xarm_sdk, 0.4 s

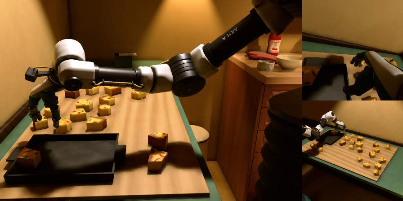R 475 -609 95, 1 0 -100, 41 -91 0, 66, tips 15 6 124, 24 87 126, 6 87 125, -10 40 66, -22 40 59. Base. Camera 632 170 439, -52 -77 -36, -83 56 1
arm.set_servo_cartesian([474.6, -608.6, 95.3, 180.0, -0.5, 24.4])
arm.set_gripper_position(584)
arm.move_thumb(14.8, 6.1, 124.4)
arm.move_index(24.0, 87.0, 125.6)
arm.move_middle(6.5, 87.2, 125.3)
arm.move_ring(-9.8, 39.9, 66.4)
arm.move_little(-21.7, 39.5, 59.2)
base.move(0.0, 0.0, 0.0)

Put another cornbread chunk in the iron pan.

arm.set_servo_cartesian([417.9, -672.1, 94.9, 180.0, -0.3, -3.0])
arm.move_thumb(14.8, 6.4, 124.4)
arm.move_index(24.0, 87.1, 125.6)
arm.move_middle(6.5, 87.4, 125.4)
arm.move_ring(-9.8, 39.8, 66.5)
arm.move_little(-21.5, 39.5, 59.3)
base.move(0.0, -0.1, 0.0)
